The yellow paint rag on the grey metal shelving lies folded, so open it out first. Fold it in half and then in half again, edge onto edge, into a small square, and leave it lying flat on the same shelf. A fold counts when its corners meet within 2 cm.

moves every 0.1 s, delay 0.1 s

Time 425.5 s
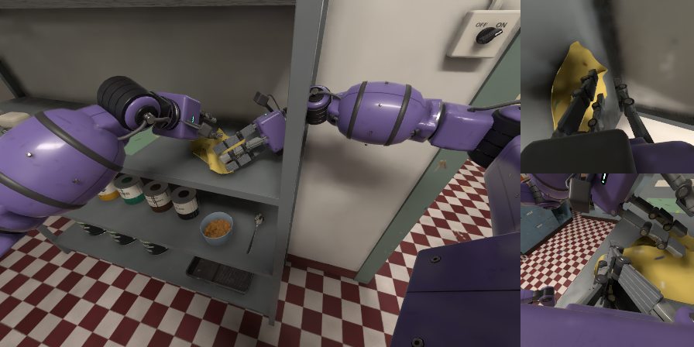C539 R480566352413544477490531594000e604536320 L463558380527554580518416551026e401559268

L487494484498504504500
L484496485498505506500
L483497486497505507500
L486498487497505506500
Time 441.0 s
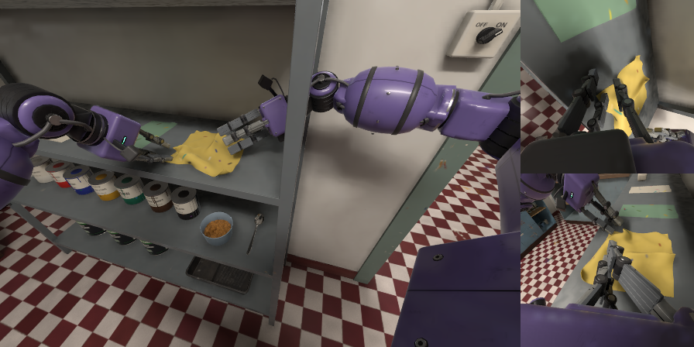C539 R482558366410544496512531594000e605530318 L432568366525569567537429560024e385554251

R505500534500513501500e499494500 Le502504501
R506502534500511500500e497501503
R506504533500509499500
R505507530501508500500
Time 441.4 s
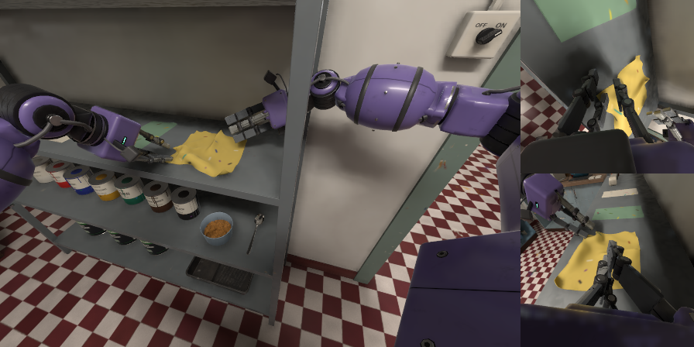C539 R484559381411544511527531591000e604530319 L432569366525569567537429560024e386555251

R503508525501507500500
R502512516
R501513507500502500500
R501511501
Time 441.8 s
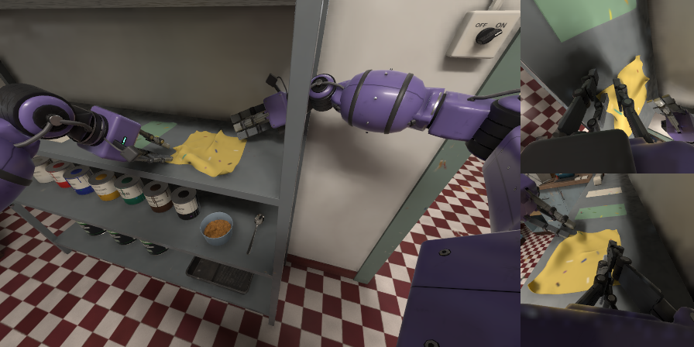C539 R485564388412544517532531589000e602533321 L432569366525569567537429560024e386555251

R500506500
R500504500
R500503500
R500502500
